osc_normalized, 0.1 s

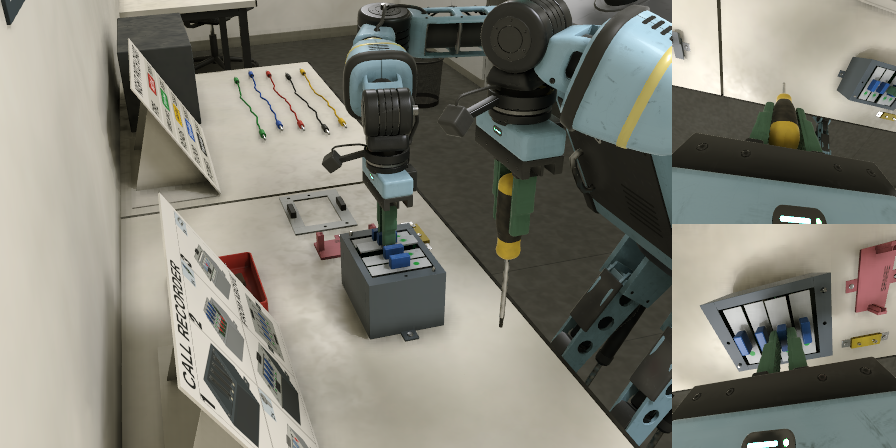R 479 -7 125, 0 0 -100, 1 -100 0, 11. L 436 313 312, -1 0 -100, 1 -100 0, 29. Base. Camera 794 965 702, -20 -85 -48, -97 25 -4

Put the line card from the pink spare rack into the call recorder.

[0.000, 0.000, -0.004, 0.000, 0.000, 0.000, 1.00, 0.000, 0.000, 0.000, 0.000, 0.000, 0.000, 1.00, 0.000, 0.000, 0.000]
